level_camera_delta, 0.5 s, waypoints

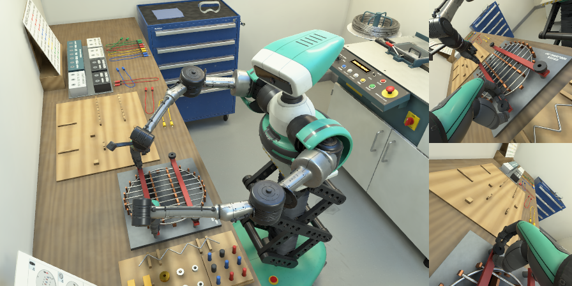R -279 905 1003, -1 100 -1, -35 0 94, 24, tips 13 27 124, 24 66 125, 6 65 125, -10 43 56, -22 41 51. L -175 902 700, -1 100 0, 11 0 -99, 26, tips 16 -26 125, 24 -67 125, 6 -67 125, -10 -42 56, -22 -42 51. Base. Camera 965, 1 63 78, 100 -1 0

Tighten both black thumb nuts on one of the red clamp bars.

R501499501501390500516t502493500i500508500m501509500r500498507l500498505 L502500500499390500514t499506499i500493500m500493500r500501506l500502504 B500500499
